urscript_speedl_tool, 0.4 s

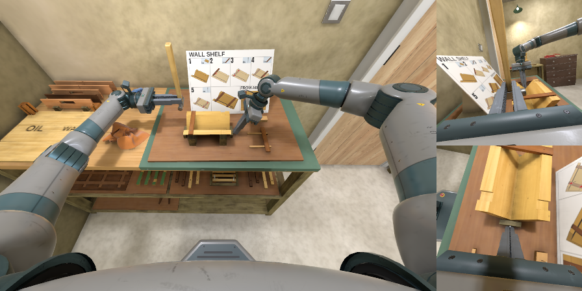R 87 564 525, -39 92 0, -1 0 100, 1. L -172 435 595, 100 0 4, 4 0 -100, 15. Base. Head 0 52. Camera 597, 0 79 61, 100 0 0

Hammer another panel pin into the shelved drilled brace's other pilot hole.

speedl(in_tool([0.041, -0.003, -0.133, 0.00, 0.00, 0.00]), a=5) # right
rq_move(251) # right
speedl(in_tool([0.000, 0.000, 0.000, 0.00, 0.00, 0.00]), a=5) # left
rq_move(255) # left
set_base([0.000, 0.000, 0.000])
set_head([0.00, 0.00])
